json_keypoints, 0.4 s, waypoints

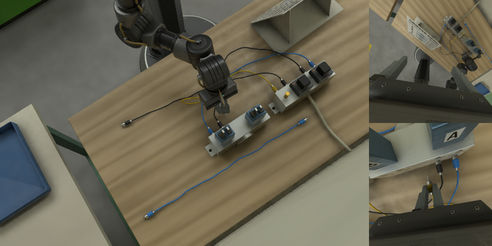R 405 -386 50, 22 -13 -97, -52 -85 0, 12. L 457 1 571, 0 0 -100, 0 -100 0, 110. Base. Camera 535 -691 1111, -19 18 -96, 87 48 -8
{"right": {"points": [378.7, -370.4, 166.0, 413.0, -372.2, 49.9, 396.5, -399.4, 49.8]}, "left": {"points": [457.2, 0.5, 691.0, 457.2, -64.4, 570.9, 457.1, 65.6, 571.1]}, "base": [0.0, 0.0, 0.000]}

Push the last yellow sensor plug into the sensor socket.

{"right": {"points": [397.6, -374.6, 156.6, 429.7, -380.3, 40.6, 420.3, -398.1, 40.7]}, "left": {"points": [457.2, 0.5, 691.0, 457.1, -64.5, 571.0, 457.1, 65.5, 571.0]}}
